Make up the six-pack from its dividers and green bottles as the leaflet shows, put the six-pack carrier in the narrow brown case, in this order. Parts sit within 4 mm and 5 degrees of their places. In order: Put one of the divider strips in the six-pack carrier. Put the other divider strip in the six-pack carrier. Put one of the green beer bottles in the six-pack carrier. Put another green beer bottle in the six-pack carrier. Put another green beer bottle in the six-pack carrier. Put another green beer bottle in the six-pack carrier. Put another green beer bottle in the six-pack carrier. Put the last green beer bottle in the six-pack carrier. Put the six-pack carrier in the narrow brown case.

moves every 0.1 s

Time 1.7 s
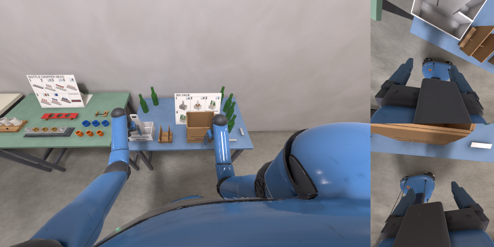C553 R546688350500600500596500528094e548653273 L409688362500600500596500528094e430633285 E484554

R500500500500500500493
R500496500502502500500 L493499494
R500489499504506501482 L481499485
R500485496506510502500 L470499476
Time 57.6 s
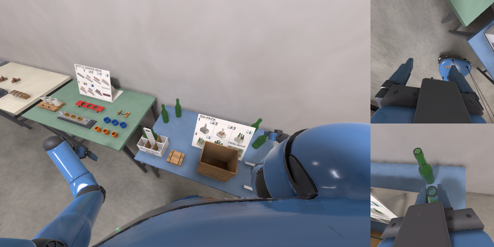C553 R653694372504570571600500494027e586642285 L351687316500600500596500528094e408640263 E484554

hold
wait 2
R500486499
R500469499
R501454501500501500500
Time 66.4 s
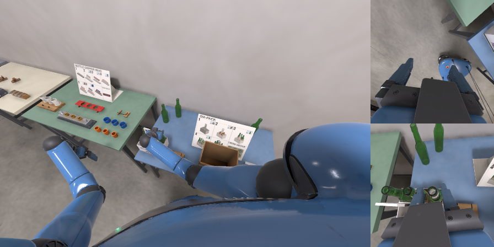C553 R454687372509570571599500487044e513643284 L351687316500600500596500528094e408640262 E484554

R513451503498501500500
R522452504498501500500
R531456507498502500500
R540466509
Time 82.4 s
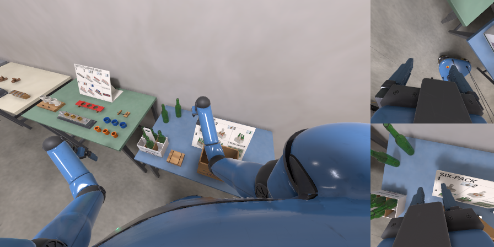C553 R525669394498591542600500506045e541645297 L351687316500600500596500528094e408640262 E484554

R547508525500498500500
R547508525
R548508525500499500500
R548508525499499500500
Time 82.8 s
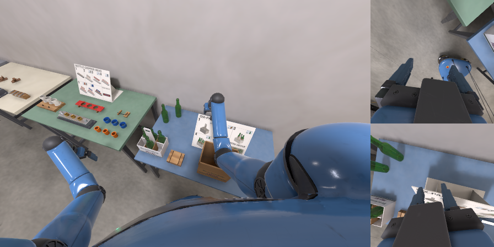C553 R543672404496591542600500508045e548642304 L351687316500600500596500528094e408640262 E484554

R548508525
R546508524500499499500
R536509518
R524509512
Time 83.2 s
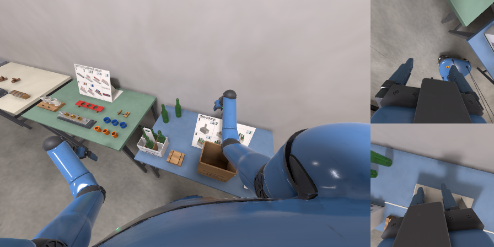C553 R565677415496591541600500510045e556635313 L350687316500600500596500528094e408640262 E484554

R511505506500500500500
hold
hold
hold
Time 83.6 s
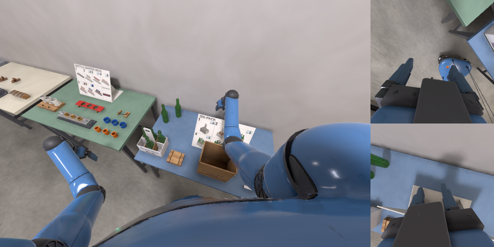C553 R568678417496591540600500510045e558634315 L351687316500600500596500528094e408640262 E484554

hold
hold
B501501502
B506506509
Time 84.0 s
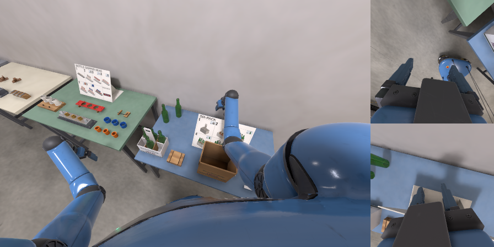C553 R568678417496591541600500510045e557634315 L350686316500600500596500528094e408640263 E484554

B512513520
B517520530
B521525538
B525529545
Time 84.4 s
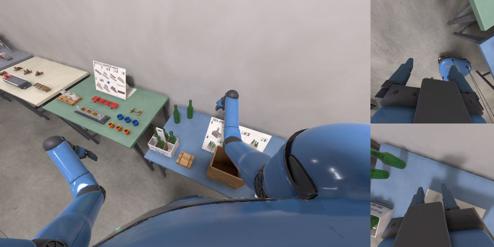C553 R567678417496591541600501510045e556634315 L350686316500600500596500528094e407640263 E484554

R497499500 B527532549
B528534551
B528533550
B526531548
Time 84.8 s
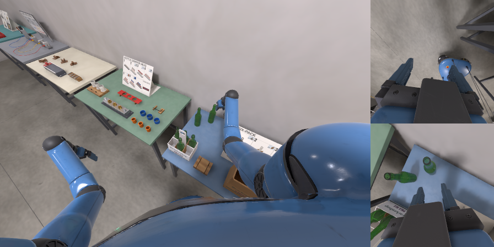C553 R568678417496591540600500510045e561634313 L351687316500600500596500528094e411640263 E484554

B524528543
B520523536
B515517527
B510511518
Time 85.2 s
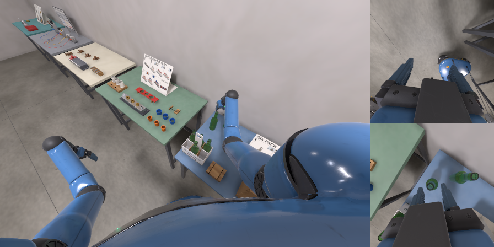C553 R569678417497591540600499510045e561634313 L351687316501600500596499528094e411639262 E484554

hold
hold
hold
hold
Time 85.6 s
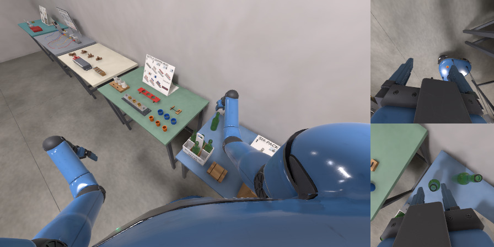C553 R568678417496591541600500510045e556634315 L350686316500600500596500528094e407640263 E484554

hold
hold
hold
hold
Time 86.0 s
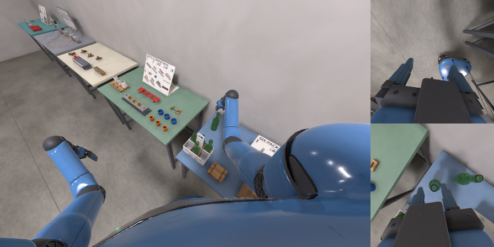C553 R568678417496591540600500510045e558634315 L351687316500600500596500528094e409640262 E484554

hold
hold
R501510500
R500521501
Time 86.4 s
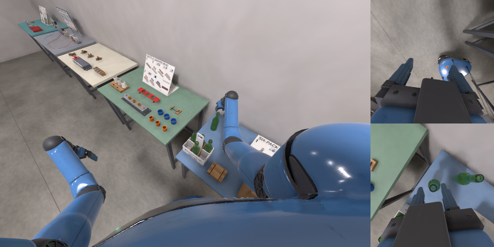C553 R568681417496591540600500510045e557634315 L350686316500600500596500528094e408640263 E484554

R500528501
R500529500
R500525499
R500518499500500500460
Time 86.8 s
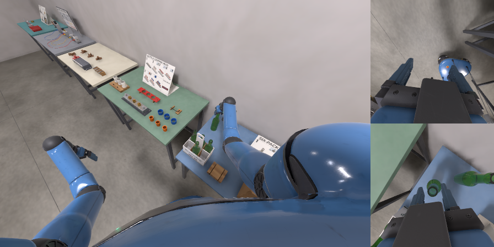C553 R568693417496591540600500510045e558634315 L351687316500600500596500528094e408640262 E484554

R501510500500500500460
R500504500500500500460
R500501500500500500462
hold
